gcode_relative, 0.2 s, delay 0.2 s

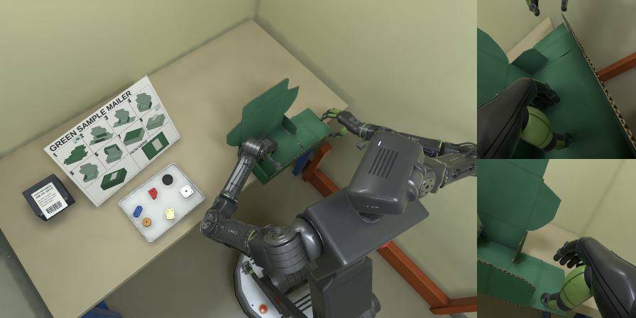R 407 -299 84, 41 35 -84, 88 9 47, 60, tips 15 9 124, 21 84 125, 4 84 126, -13 85 121, -27 87 109. L 426 -29 18, 1 0 -100, -36 93 -1, 57, tips 15 -11 125, 21 -83 126, 4 -83 126, -12 -84 121, -28 -86 109. Base. Camera -32 475 1280, 35 -28 -89, -48 -87 8

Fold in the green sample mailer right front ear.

T1 G91 G1 X-8.3 Y20.0 Z-2.1 A-0.2 B-2.1 C-0.4 S60.4
T2 G91 G1 X-0.5 Y0.1 Z0.2 A0.0 B0.0 C0.0 S62.9
